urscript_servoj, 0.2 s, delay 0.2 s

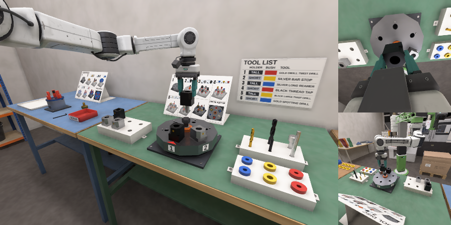R joints 24 81 83 70 -80 -94 -57, 608 -508 241, -1 1 -100, -58 -82 0, 52. Torso joints 554. Base. Camera -59 -325 415, 92 -13 -36, -16 -99 -4
servoj([0.4123, 1.4166, 1.4498, 1.2176, -1.3908, -1.6346, -1.0027])
rq_move(114)
set_torso([0.554])
set_base([0.000, 0.000, 0.0000])

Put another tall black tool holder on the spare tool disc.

servoj([0.6361, 1.3803, 1.4370, 0.9779, -1.3395, -1.5768, -1.3702])
rq_move(141)
set_torso([0.555])
set_base([0.000, 0.000, 0.0003])
